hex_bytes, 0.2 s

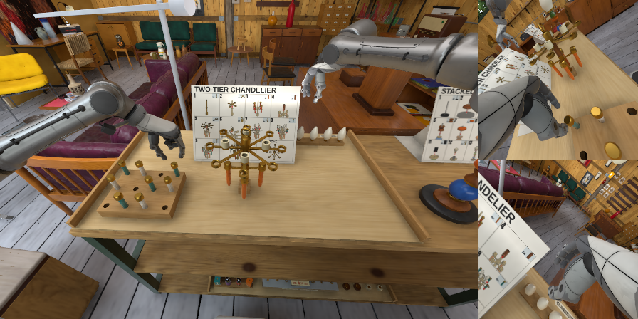R 282 299 694, 1 100 -1, -23 1 97, 46, tips 14 20 134, 26 82 135, 7 82 135, -11 44 71. L -222 397 452, 0 100 0, -98 0 -22, 21, tips 14 -25 135, 16 -78 136, 7 -47 80, -11 -44 71. Base. Camera 1335, 0 68 74, 100 0 0

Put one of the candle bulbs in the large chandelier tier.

7F3802A557FD7EA6A88E2800800800800800800800800800800800800800800800800800800CB7800800800800800800800800800800800800800800800
